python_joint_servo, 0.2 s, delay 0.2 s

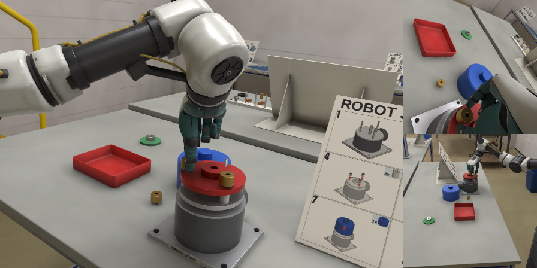R joints 57 51 50 65 -99 -64, 497 -584 154, 0 0 -100, 75 67 0, 17, tips 16 23 124, 15 69 125, 7 42 70, -10 41 61, -22 41 55. Torso joints 335. Base. Camera 79 -900 387, 77 54 -33, 60 -80 8
arm.servo_j([0.998, 0.898, 0.878, 1.141, -1.736, -1.125])
arm.gripper.move(0.017)
arm.move_thumb(0.016, 0.023, 0.124)
arm.move_index(0.015, 0.069, 0.125)
arm.move_middle(0.007, 0.042, 0.070)
arm.move_ring(-0.010, 0.041, 0.061)
arm.move_little(-0.022, 0.041, 0.055)
torso.move(0.335)
base.move(0.000, 0.000, 0.000)

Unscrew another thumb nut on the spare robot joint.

arm.servo_j([0.623, 1.042, 1.300, 1.228, -1.432, -0.497])
arm.move_thumb(0.015, 0.023, 0.124)
arm.move_index(0.015, 0.069, 0.126)
arm.move_middle(0.007, 0.042, 0.073)
arm.move_ring(-0.010, 0.041, 0.064)
arm.move_little(-0.022, 0.040, 0.059)
